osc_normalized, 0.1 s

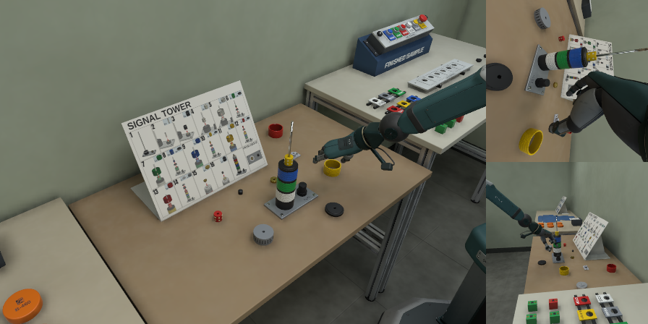R 325 -456 129, -20 -53 -82, 93 -36 1, 47, tips 15 4 125, 15 89 125, 7 43 74. Base. Camera 954 272 827, -34 -72 -61, -91 42 1

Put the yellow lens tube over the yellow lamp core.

[-0.086, -0.072, -0.060, 0.001, -0.007, -0.045, 0.03, 0.000, 0.000, 0.000, 0.000, 0.000, 0.000, 0.000, 0.000, 0.000, 0.000, 0.000, 0.000]
